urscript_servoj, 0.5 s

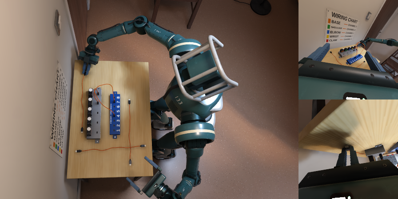R joints 65 47 -87 58 133 -52 -82, 585 -271 17, 25 66 -71, -93 37 1, 12. L joints -11 26 63 131 -67 88 -30, 309 349 305, 71 -70 -12, -69 -72 10, 110. Torso joints 333. Base. Camera 423 465 1505, -14 -35 -93, -99 5 13
servoj([1.1429, 0.8243, -1.5164, 1.0074, 2.3170, -0.9151, -1.4354]) # right
rq_move(228) # right
servoj([-0.1981, 0.4470, 1.1035, 2.2841, -1.1662, 1.5348, -0.5254]) # left
rq_move(0) # left
set_torso([0.333])
set_base([0.000, 0.000, 0.0000])

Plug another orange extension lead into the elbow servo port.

servoj([1.0177, 1.0317, -1.3655, 1.0279, 2.4967, -0.9269, -1.5658]) # right
rq_move(255) # right
set_base([0.000, 0.000, -0.0001])
